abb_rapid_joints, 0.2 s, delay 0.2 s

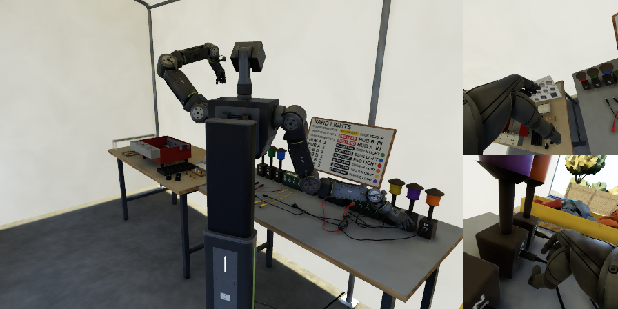R joints 14 9 75 70 -39 -34 71, 257 -704 857, 34 -35 -88, -51 -85 15, 15, tips 15 20 91, 14 59 91, 5 36 63, -9 34 54, -18 33 50. L joints -8 131 35 97 117 -70 29, 480 305 1465, 0 0 -100, -100 0 0, 81, tips 13 10 103, 18 -89 104, 3 -90 105, -11 -90 102, -24 -88 86. Torso joints 890. Base. Camera -1211 -461 1570, 89 37 -28, 38 -92 0
T_ROB_R: MoveAbsJ [13.8,8.5,75.1,70.1,-38.7,-34.4,70.9], vmax, fine, tool0;
T_ROB_R: g_MoveTo 15.3;
T_ROB_R: Set_thumb [14.5,19.7,90.6];
T_ROB_R: Set_index [14.1,58.8,91.2];
T_ROB_R: Set_middle [5.4,36.2,62.6];
T_ROB_R: Set_ring [-8.5,34.2,53.9];
T_ROB_R: Set_little [-17.8,32.7,49.8];
T_ROB_L: MoveAbsJ [-8.3,130.8,34.6,97.1,116.6,-70.2,29.4], vmax, fine, tool0;
T_ROB_L: g_MoveTo 80.6;
T_ROB_L: Set_thumb [12.7,10.4,103.3];
T_ROB_L: Set_index [17.7,-89.1,104.2];
T_ROB_L: Set_middle [3.3,-89.5,105.2];
T_ROB_L: Set_ring [-10.6,-90.1,102.1];
T_ROB_L: Set_little [-23.6,-87.9,85.7];
Set_torso [890.1];
Set_base [0.0,0.0,0.0];

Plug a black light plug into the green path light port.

T_ROB_R: MoveAbsJ [11.8,6.2,74.3,79.7,-32.6,-40.3,65.3], vmax, fine, tool0;
T_ROB_R: Set_thumb [14.6,19.6,90.6];
T_ROB_R: Set_index [14.1,58.8,91.1];
T_ROB_R: Set_middle [5.4,36.2,62.9];
T_ROB_R: Set_ring [-8.5,34.1,55.0];
T_ROB_R: Set_little [-17.3,32.7,49.3];
Set_base [0.2,-0.1,0.0];
